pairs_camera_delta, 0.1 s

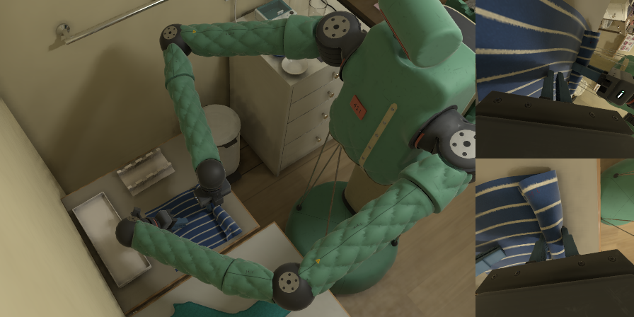R -80 155 1561, 0 53 85, 86 -43 27, 28. L -179 209 1521, 64 -2 77, 54 -70 -47, 6. Base. Camera 2224, 0 -53 -85

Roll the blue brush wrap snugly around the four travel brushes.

R: position x=+0 y=+0 z=+0 grip=-2 | L: position x=+0 y=+1 z=+2 rotation rx=-0.3 ry=-0.3 rz=+0.2 grip=-3 | base forward=+0 left=+0 turn_left=+0.0
